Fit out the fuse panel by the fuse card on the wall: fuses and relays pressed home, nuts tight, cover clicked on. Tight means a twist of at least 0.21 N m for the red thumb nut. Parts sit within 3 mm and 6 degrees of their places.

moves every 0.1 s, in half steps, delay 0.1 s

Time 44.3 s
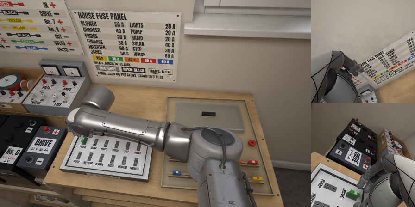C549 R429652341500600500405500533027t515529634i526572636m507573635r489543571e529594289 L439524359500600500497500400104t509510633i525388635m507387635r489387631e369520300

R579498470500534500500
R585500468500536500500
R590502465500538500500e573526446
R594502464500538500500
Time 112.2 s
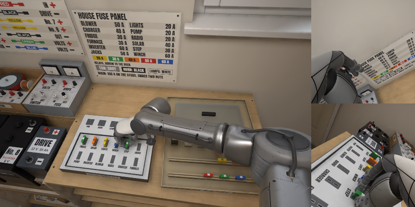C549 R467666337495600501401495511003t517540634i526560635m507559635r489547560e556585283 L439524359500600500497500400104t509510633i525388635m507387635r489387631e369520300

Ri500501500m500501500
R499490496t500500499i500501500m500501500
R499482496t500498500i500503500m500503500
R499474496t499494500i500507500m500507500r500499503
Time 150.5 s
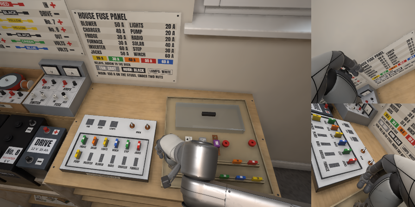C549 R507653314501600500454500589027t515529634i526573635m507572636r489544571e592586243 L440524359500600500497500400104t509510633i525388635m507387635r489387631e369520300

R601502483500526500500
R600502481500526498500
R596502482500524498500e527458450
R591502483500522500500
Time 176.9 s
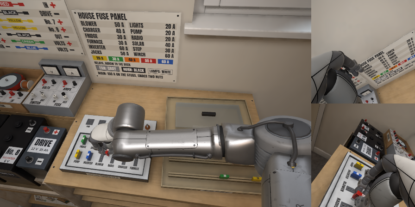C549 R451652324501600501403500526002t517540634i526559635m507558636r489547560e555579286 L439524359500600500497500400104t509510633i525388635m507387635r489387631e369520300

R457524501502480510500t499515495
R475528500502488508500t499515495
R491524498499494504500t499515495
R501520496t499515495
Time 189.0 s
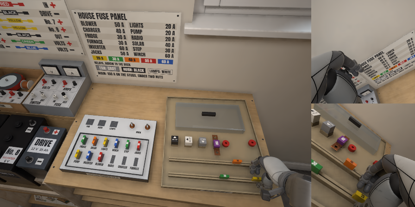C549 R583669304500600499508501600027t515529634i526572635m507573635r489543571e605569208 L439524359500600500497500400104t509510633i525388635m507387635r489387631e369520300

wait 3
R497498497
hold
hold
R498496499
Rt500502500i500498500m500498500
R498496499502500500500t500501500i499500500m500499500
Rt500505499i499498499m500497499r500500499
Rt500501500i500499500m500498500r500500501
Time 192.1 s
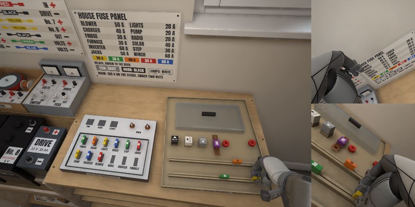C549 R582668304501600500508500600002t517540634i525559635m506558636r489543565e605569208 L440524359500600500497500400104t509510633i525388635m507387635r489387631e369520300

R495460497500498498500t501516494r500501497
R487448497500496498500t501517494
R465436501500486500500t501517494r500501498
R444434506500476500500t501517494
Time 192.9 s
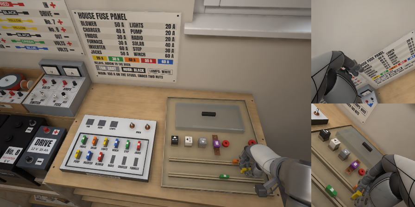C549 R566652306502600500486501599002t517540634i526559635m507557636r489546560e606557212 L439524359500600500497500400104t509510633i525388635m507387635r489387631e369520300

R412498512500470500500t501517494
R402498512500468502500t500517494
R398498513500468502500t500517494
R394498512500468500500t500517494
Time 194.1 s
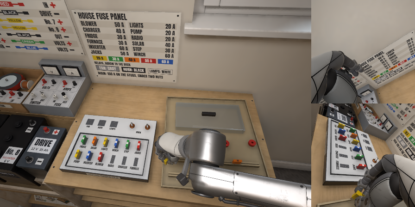C549 R502652315502600501425501566002t517540634i526559635m507557636r489546560e593575249 L439524359500600500497500400104t509510633i525388635m507387635r489387631e369520300

R396494514500470500500t500517494e439504584
R400496513500470502500t500516495
R406498513500470502500t500516495
R413498514500470500500t500516494
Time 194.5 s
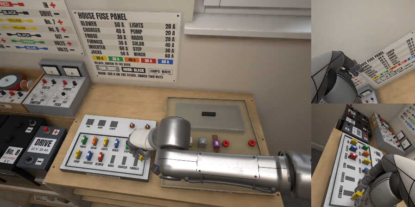C549 R480652318501600501412501547002t517539634i526559635m507557636r489546560e580577266 L439524359500600500497500400104t509510633i525388635m507387635r489387631e369520300

R420496512500472500500t500517494
R426496508500474502500t500517494
R434498508500476502500t500516494
R442502506501476504500t500516494
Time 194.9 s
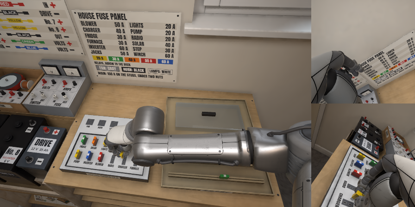C549 R464652321501600501404500528002t517540634i526559635m507557636r489547560e567576280 L439524359500600500497500400104t509510633i525388635m507387635r489387631e369520300

R448514505502476508500t500516494
R455524503502478510500t500516495
R473526501502486508500t500516495e469502518
R491524498t500516495
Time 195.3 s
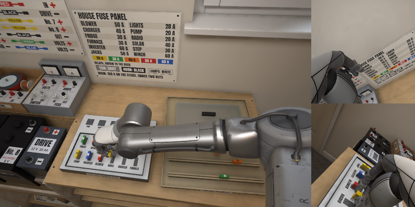C549 R453656323496600502401495512002t517539634i526559635m507557636r489547560e557575287 L439524359500600500497500400104t509510633i525388635m507387635r489387631e369520300

R500518498500500502500t500517494
R501514496t499517494
R499512496t499517494
R499508496t499516494
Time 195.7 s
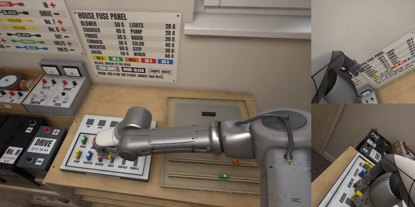C549 R453660323495600502401494511002t517539634i526559635m507557636r489547560e555576287 L439524359500600500497500400104t509510633i525388635m507387635r489387631e369520300

Rt499516494
Rt499516494
Rt499516495
Rt499516495
Rt499516495
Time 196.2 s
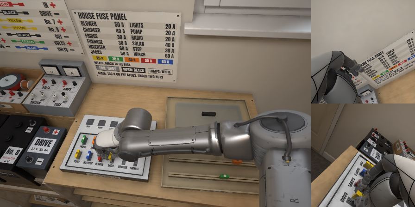C549 R453661323495600502401494511002t517539634i526559635m507557636r489547560e555577287 L439524359500600500497500400104t509510633i525388635m507387635r489387631e369520300

Rt499517494
Rt499517494
R501500496t499517494
Rt499516494
Rt499516494
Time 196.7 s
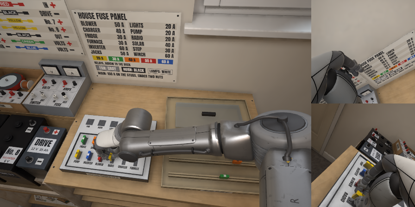C549 R453661323495600502401494511002t517539634i526558635m507557636r489547560e555577287 L439524359500600500497500400104t509510633i525388635m507387635r489387631e369520300

Rt499516494
Rt499516495
R498500499502498500500t499516495
R497506497506494500500t499516495i498492497
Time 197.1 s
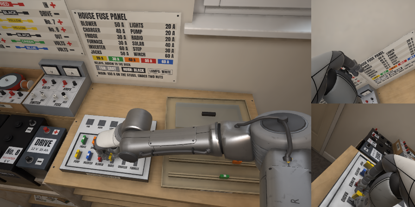C549 R453661323495600502401494511002t517539634i526558635m507557636r489547560e555578287 L439524359500600500497500400104t509510633i525388635m507387635r489387631e369520300

R497508497508494500500t499517494
R499506496t499517494
R500504498t499517494
R500504498t499516494
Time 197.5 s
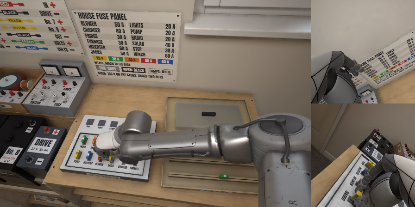C549 R453662323494600506400494508002t517539634i526558635m507557636r489547560e555579287 L439524359500600500497500400104t509510633i525388635m507387635r489387631e369520300

R499502496t499516494
R499502496t498516494
R499504496t498516495
Rt498516495
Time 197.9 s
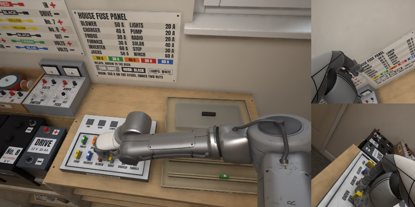C549 R453663323494600506400494508002t517539634i526558635m507557636r489547560e555579287 L439524359500600500497500400104t509510633i525388635m507387635r489387631e369520300

R499504496t498516495
R500506498t498517494
R500506498t498517494
Rt498517494
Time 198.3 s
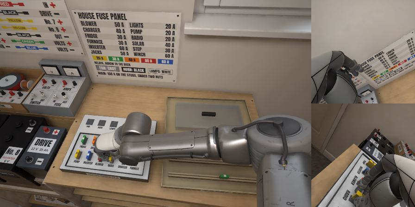C549 R453664323494600506400494508002t517539634i525558635m507557636r489547560e554580286 L439524359500600500497500400104t509510633i525388635m507387635r489387631e369520300

Rt498517494
Rt498517494
Rt498516494
R501502498t499524491i497489496m499488493
R500504498t500531487i497486494m499484491
R500508498t500531487
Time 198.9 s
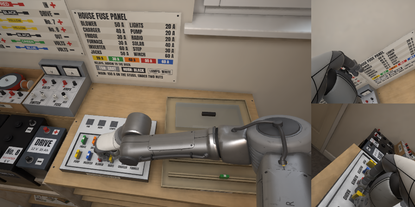C549 R453664323494600506400494508002t517539634i525558635m507557636r489547560e554580286 L439524359500600500497500400104t509510633i525388635m507387635r489387631e369520300

R500508498t500531486m499484490
R500510498t500531486m501482489
R500512498t500531487i496486494m501483490
R501512498t500531487m498485492
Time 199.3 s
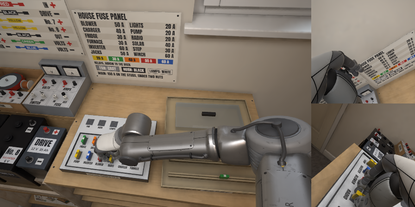C549 R452665323494600506400494508001t517540634i526557635m508556635r489547560e554581286 L439524359500600500497500400104t509510633i525388635m507387635r489387631e369520300

R501514498t500531487m498486492
R500514498t500531486m499484490
R500514498t500531487m502482489
R500514498t499531486
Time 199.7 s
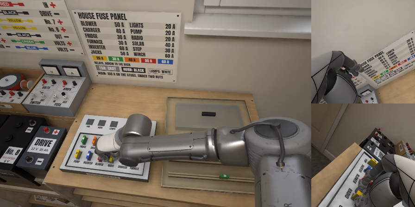C549 R453666323494600506400494508001t517540634i525558635m506557636r489547560e554581286 L439524359500600500497500400104t509510633i525388635m507387635r489387631e369520300

R499516496t499531487m498485492
R501516496500500500500t504531486
Rt504531486
Rt504531486
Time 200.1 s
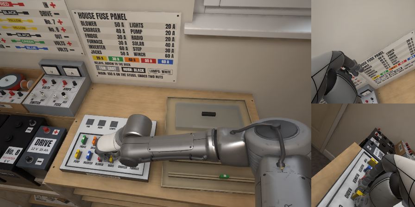C549 R453666323494600506400494507001t517540634i525558635m508557636r489547560e554581286 L439524359500600500497500400104t509510633i525388635m507387635r489387631e369520300

R499516496t504531486
Rt504531486
R499514496t503528489i498488495m497486493
R501508496t503525490i498489495m497487493
R501504496t502523491i498490496m497488494
R499500496t502521492i498490496m498489494
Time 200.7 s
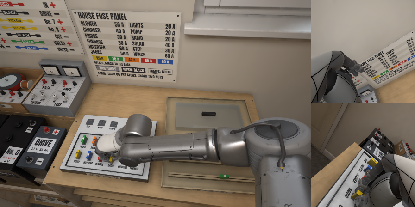C549 R453666323494600506400494508001t517540634i525558635m507557636r489547560e554581286 L439524359500600500497500400104t509510633i525388635m507387635r489387631e369520300

R499496496t502520492i499491496
R499494496t502520493
R499492496t502519493
Rt502519494i498491497
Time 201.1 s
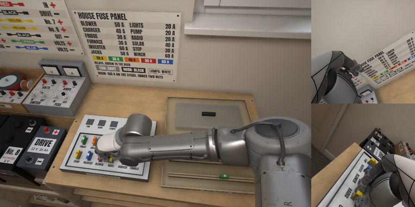C549 R453666323494600506400494508002t517540634i526558635m506557636r489547560e554581286 L439524359500600500497500400104t509510633i525388635m507387635r489387631e369520300

Rt502519494m500490495
Rt502519494
Rt501519493
Rt501511497i499495498m500494497
R499496496t500501500i500499500m499499500
Rt500499500i500501500m499500500
Rm499501500
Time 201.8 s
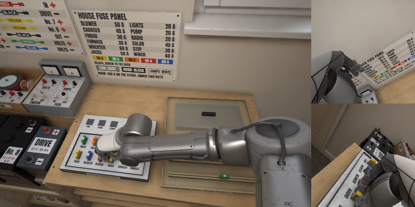C549 R453666323494600506400494508004t516538635i526559636m507558637r489547560e554581286 L439524359500600500497500400104t509510633i525388635m507387635r489387631e369520300

R501494498t500500499m500501499
R500488498t500500499i500501499m500501499
R500480498t500497499i500504499m500504499
R500472498t499494499i500509499m500509499r500498505
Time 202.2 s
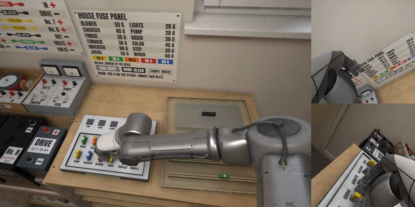C549 R453664323494600506400494508008t516536635i526561635m506560636r489547560e554581286 L439524359500600500497500400104t509510633i525388635m507387635r489387631e369520300

R499468496t499493499r500497507
R499466496t499497500i500505501r500497507
R500472498t500501501r500499506
hold
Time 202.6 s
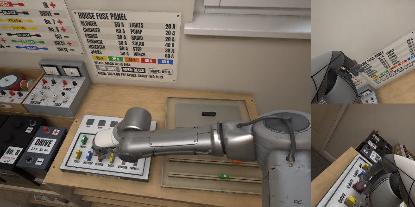C549 R453657323494600506400494508022t515530634i526569635m506569635r489543568e556577287 L439524359500600500497500400104t509510633i525388635m507387635r489387631e369520300

hold
Rr500500501
hold
R501496498500502500500t500499500m501501500
R507494496500506498500
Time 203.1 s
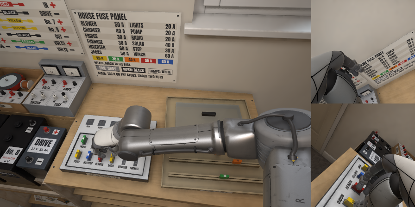C549 R453657323494600506400494508020t516533635i526569636m506569635r489543571e556576287 L439524359500600500497500400104t509510633i525388635m507387635r489387631e369520300

R519490495497512495500t500498500i500501500m500502500
R534484496494520493500t500497500i500503500m500503500
R546482495492526494500t500499500i500502500m500501500
R557486496495530495500t500498500i500503500m500502500
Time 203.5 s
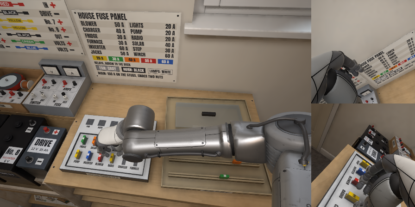C549 R458654323498600503402498519025t515530635i526571636m507571635r489543571e560576285 L439524359500600500497500400104t509510633i525388635m507387635r489387631e369520300

R565494496497530497500
R571498496500532498500
R578502497500534498500
R582502498500536498500
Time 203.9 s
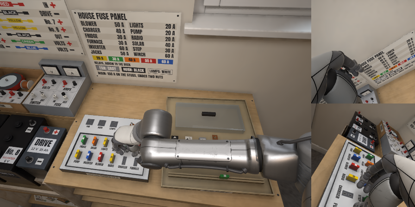C549 R473653322501600501409500541028t515529635i526573636m507573635r489543571e571578276 L439524359500600500497500400104t509510633i525388635m507387635r489387631e369520300

R587502494500536500500
R593502493500536500500e554502437
R597500492500538498500
R597496494500538498500
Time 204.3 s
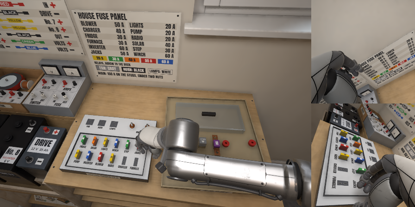C549 R492654322501600500423501564028t515529635i526573636m507573635r489543571e583580262 L439524359500600500497500400104t509510633i525388635m507387635r489387631e369520300

R600498495502538500500
R600502495502538500500
R598502496500536500500
R596498496500536498500
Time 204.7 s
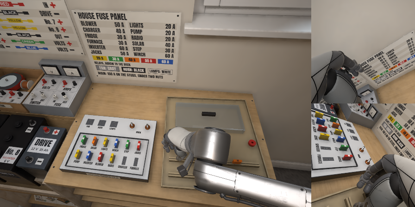C549 R514654321501600500444500583028t515529635i526573636m507573635r489543571e593579247 L440524359500600500497500400104t509510633i525388635m507387635r489387631e369520300

R594498497500536498500e525480452
R594498497502534500500
R594500495502532500500
R589502494500532498500
